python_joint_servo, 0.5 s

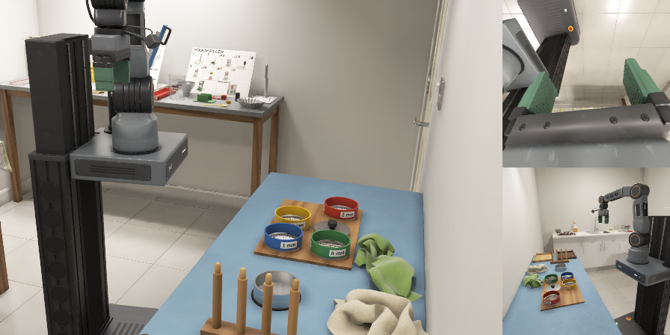R joints 78 0 100 0 81 -78, 138 -363 439, 0 0 -100, 0 -100 0, 94. Torso joints 588. Base. Camera 570 -1489 656, -9 94 -33, 99 11 4
arm.servo_j([1.359, -0.008, 1.742, 0.000, 1.408, -1.359])
arm.gripper.move(0.094)
torso.move(0.588)
base.move(0.000, 0.000, 0.000)

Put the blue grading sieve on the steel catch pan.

arm.servo_j([1.368, -0.009, 1.741, 0.002, 1.409, -1.368])
base.move(0.089, -0.007, -0.178)
